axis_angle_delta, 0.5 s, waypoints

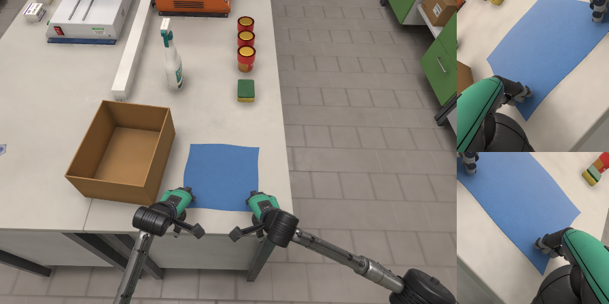R 430 51 18, -4 0 -100, 97 24 -4, 96, tips 15 -12 123, 21 106 124, 4 106 125, -13 107 122, -28 104 102. L 437 257 18, -4 1 -100, -96 28 4, 96, tips 15 12 123, 21 -106 124, 4 -106 125, -13 -107 122, -28 -104 102. Camera 142 138 832, 54 -1 -84, 2 -100 2

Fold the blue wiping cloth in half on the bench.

right position: 0.0 0.0 0.0; rotation: 0.00 0.99 0.15 0.2; thumb: 0.0 0.0 0.0; middle: 0.0 0.0 0.0
left position: -0.1 0.0 -0.6; rotation: 0.25 0.96 -0.14 0.1; thumb: 0.0 0.0 0.0; index: 0.0 0.0 0.0; middle: 0.0 0.0 0.0
